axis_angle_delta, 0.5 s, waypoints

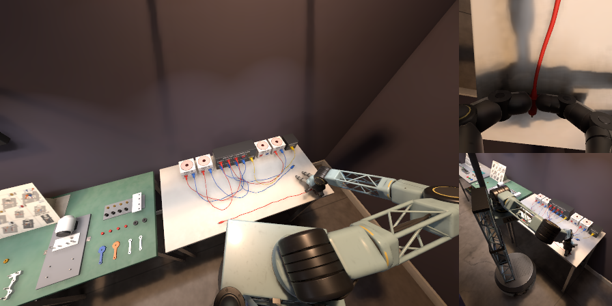R 570 -347 903, 16 -19 -97, 82 58 2, 4, tips 0 -17 156, 30 127 155, 0 10 158, -30 126 156. Base. Head 6 53. Camera 13 210 1994, 60 6 -80, 10 -100 0

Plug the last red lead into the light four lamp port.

position: 3.1 3.3 4.8; rotation: 0.07 0.00 1.00 12.2; gripper: 0.0; thumb: 0.0 1.6 -0.9; index: 0.0 0.6 -0.6; middle: 0.0 -2.5 -1.7; ring: 0.0 0.1 0.0
base: 0.0 0.0 0.0
